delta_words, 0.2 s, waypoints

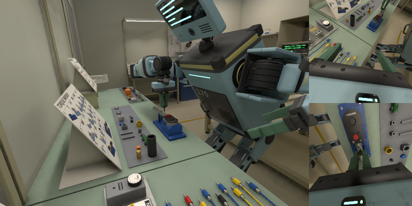R 36 244 780, -1 100 0, -94 -1 -34, 12. L 254 173 352, -57 58 59, 72 0 69, 110. Base. Camera 368, -2 28 96, 100 6 0

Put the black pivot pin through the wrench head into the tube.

R right 5 down 7 away 1 tipaway 0 close 11 L right 0 B500500500
